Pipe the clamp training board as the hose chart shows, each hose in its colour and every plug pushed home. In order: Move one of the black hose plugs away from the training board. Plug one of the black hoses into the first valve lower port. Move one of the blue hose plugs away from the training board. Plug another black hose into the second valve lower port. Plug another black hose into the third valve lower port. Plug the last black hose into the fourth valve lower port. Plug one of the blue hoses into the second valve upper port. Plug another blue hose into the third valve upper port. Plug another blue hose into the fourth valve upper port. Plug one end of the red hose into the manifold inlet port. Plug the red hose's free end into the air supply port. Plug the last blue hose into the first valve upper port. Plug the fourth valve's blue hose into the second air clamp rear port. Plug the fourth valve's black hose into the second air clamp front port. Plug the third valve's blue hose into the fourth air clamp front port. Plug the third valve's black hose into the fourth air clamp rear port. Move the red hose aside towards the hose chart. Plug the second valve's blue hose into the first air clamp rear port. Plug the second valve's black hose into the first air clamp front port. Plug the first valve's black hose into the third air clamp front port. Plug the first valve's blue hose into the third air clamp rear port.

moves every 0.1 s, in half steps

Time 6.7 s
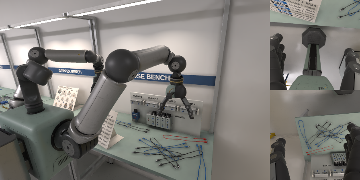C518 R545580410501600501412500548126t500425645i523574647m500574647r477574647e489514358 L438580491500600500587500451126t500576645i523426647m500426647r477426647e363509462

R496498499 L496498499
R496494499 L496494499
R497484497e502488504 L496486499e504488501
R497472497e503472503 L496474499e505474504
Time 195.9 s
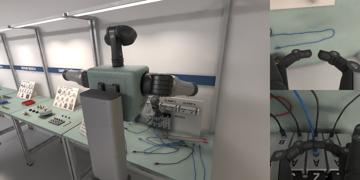C518 R543670542510597523407501537000t500490630i523587642m500503629r477578645e589576482 L417645596507600505434500575011t500515629i523399630m500486631r477399630e365553540

R493490508
R497490511
R500492512
R505492518
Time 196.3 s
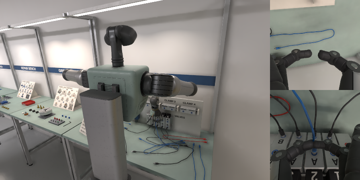C518 R542670543510597523407501538000t500490630i523587642m500502629r477578645e588576483 L417645595507600505434500575011t500515629i523399630m500486631r477399630e365553540

R510494522
R511494524
R511492528
R509494525
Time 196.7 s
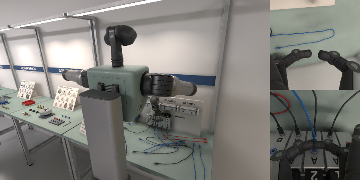C518 R543670544510597522407501537000t500490630i523587642m500503629r477578645e588576483 L417645595507600506434500575011t500515629i523399630m500486631r477399630e365553540

R511492524
R512492526
hold
hold
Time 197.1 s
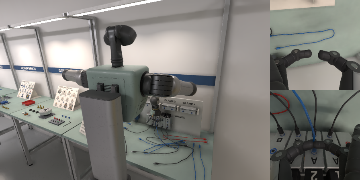C518 R543670544510597522407501537000t500490630i523587642m500503629r477578645e587576483 L416645595507600506434500575011t500515629i523399630m500486631r477399630e366553540

hold
hold
hold
hold
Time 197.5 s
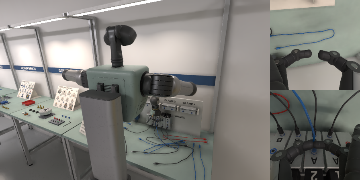C518 R543670544510597522407501537000t500490630i523587642m500503629r477578645e587576483 L416645595507600506434500575011t500515629i523399630m500486631r477399630e366553540

hold
hold
R510492522
R504492507
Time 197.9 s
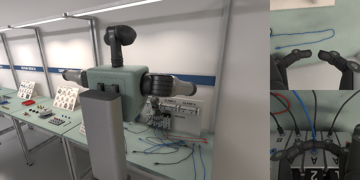C518 R543670544510597523407501537000t500490630i523587642m500503629r477578645e587576483 L416645595507600506434500575011t500515629i523399630m500486631r477399630e366553540

R497492490i500503498m500483488
R496494488t500510492i500504497m500489492r500506497
Rt500502496i500507495m500501498r500517490
Rt500496499i500512491m500510501r500518489
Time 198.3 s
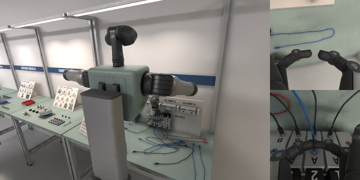C518 R543670544510597523407500538000t500489630i523589640m500504629r477588640e589576482 L417645596507600505434500575011t500515629i523399630m500486631r477399630e365553540

Rt500495499i500512491m500511501r500513491
Rt500495498m500510501r500511491
Rt500497499m500505501
Ri500504497m500501500
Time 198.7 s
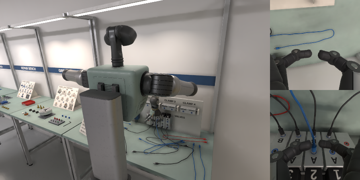C518 R542669543510597524407500537012t500484629i523598633m500515631r477601630e588576482 L416645596507600505434500575011t500515629i523399630m500486631r477399630e365553539

R503498496t500501500i500504496m500499500
R500488491t500501500i500504496
R499476485
R507470476e515480494
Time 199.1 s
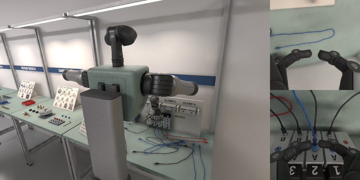C518 R542666541510597524407500537011t500485629i523602630m500514630r477602629e589575482 L417645596507600505434500575011t500515629i523399630m500486631r477399630e365553539

R522472465501500502500
R546486450501498502500
R565502440501498502500
R573512438
